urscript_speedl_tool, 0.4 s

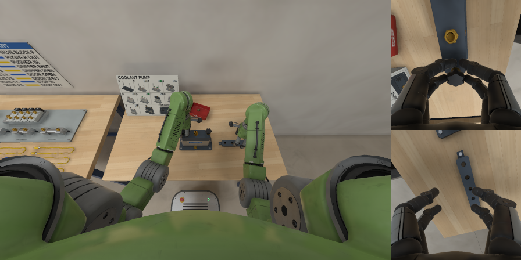R 252 678 328, -1 100 0, 31 0 95, 59, tips 19 -38 147, 18 37 147, -18 38 146, -18 -38 147. L -58 657 370, 0 100 0, -12 0 -99, 2, tips 18 12 142, 18 -6 141, -18 -23 146, -18 23 146. Base. Head 0 60. Camera 842, 0 87 50, 100 0 0

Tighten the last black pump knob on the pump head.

speedl(in_tool([0.000, 0.000, 0.000, 0.00, 0.00, 0.00]), a=5) # right
rq_move(135) # right
set_thumb([0.000, 0.000, 0.000]) # right
set_index([0.000, 0.000, 0.000]) # right
set_middle([0.000, 0.000, 0.000]) # right
set_ring([0.000, 0.000, 0.000]) # right
speedl(in_tool([-0.005, 0.019, 0.001, 0.01, 0.00, 1.11]), a=5) # left
rq_move(254) # left
set_thumb([0.000, -0.007, -0.002]) # left
set_index([0.000, 0.009, -0.005]) # left
set_middle([0.000, 0.012, -0.006]) # left
set_ring([0.000, -0.011, -0.005]) # left
set_base([0.000, 0.000, 0.000])
set_head([0.00, 0.00])
